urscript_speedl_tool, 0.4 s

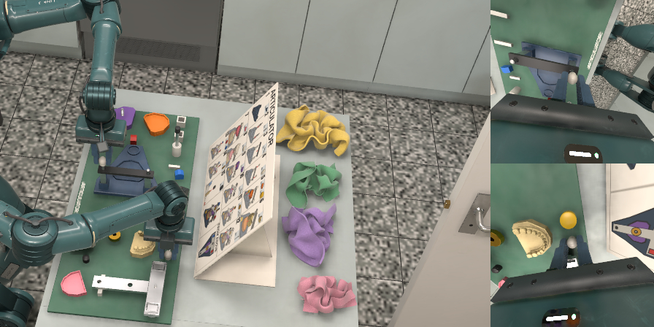R -29 1516 1043, 0 100 0, 100 0 -5, 18. L -203 1420 1241, 0 100 0, -100 0 6, 18. Base. Camera 1543, 8 75 66, 99 -10 0

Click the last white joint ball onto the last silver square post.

speedl(in_tool([0.000, 0.000, 0.000, 0.00, 0.00, 0.00]), a=5) # right
rq_move(255) # right
speedl(in_tool([-0.001, 0.000, 0.020, 0.00, 0.00, 0.00]), a=5) # left
rq_move(255) # left
set_base([0.000, 0.000, 0.000])
